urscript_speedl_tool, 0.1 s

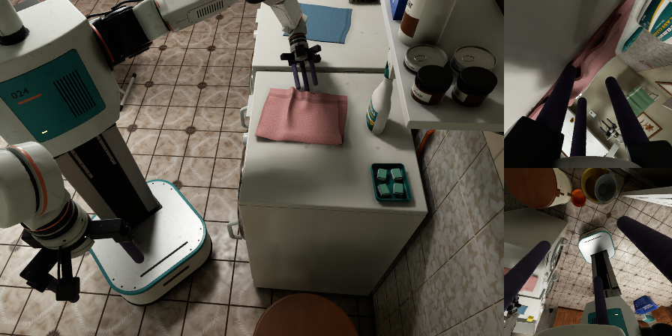R -292 577 226, -1 100 0, -44 0 -90, 116. L 150 894 991, 15 48 -86, 78 -59 -20, 55. Camera 1789, -4 81 58, 100 5 0

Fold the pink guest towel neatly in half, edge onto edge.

speedl(in_tool([0.000, 0.000, 0.000, 0.00, 0.00, 0.00]), a=5) # right
rq_move(0) # right
speedl(in_tool([-0.016, 0.037, -0.018, 0.18, 0.23, -0.23]), a=5) # left
rq_move(134) # left
